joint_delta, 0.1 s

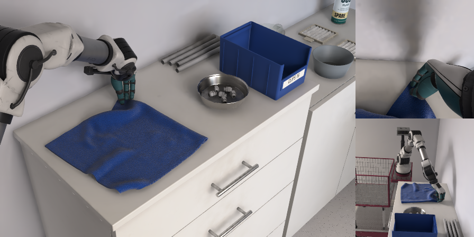R joints 67 37 -3 86 39 28 -56, 592 -748 967, 0 1 -100, 74 -68 -1, 5, tips 15 36 124, 21 56 125, 4 56 125, -13 57 122. Camera -342 -94 1783, 57 -54 -62, -69 -73 0

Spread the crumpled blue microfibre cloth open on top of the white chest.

R443529427455487486617501t500500500i500501501m500501500
